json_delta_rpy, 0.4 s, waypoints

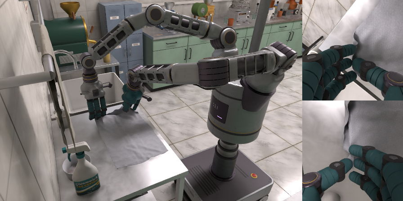R 878 -286 927, 1 4 -100, -9 100 4, 0, tips 0 -15 231, 37 4 233, 0 13 236, -37 2 233. L 659 -291 927, 0 -49 -87, 71 61 -35, 0, tips 0 14 231, 37 -4 232, 0 -13 235, -37 -1 233. Camera 1034 856 1695, -36 -78 -52, -91 42 0

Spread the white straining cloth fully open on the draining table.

{"right": {"position": {"x": -0.1, "y": -0.9, "z": -5.7}, "rotation": {"roll": -2.6, "pitch": 0.4, "yaw": -2.7}, "thumb": {"thumb_x": 0.0, "thumb_y": 7.5, "thumb_z": -2.6}, "index": {"index_x": 0.0, "index_y": -0.1, "index_z": 0.0}, "middle": {"middle_x": 0.0, "middle_y": -9.7, "middle_z": -3.8}, "ring": {"ring_x": 0.0, "ring_y": -0.1, "ring_z": 0.0}}, "left": {"position": {"x": 0.6, "y": -5.5, "z": -6.5}, "rotation": {"roll": -0.2, "pitch": -0.3, "yaw": 0.1}, "thumb": {"thumb_x": 0.0, "thumb_y": -6.8, "thumb_z": -2.8}, "index": {"index_x": 0.0, "index_y": 0.1, "index_z": 0.0}, "middle": {"middle_x": 0.0, "middle_y": 8.3, "middle_z": -3.1}, "ring": {"ring_x": 0.0, "ring_y": 0.3, "ring_z": -0.2}}}
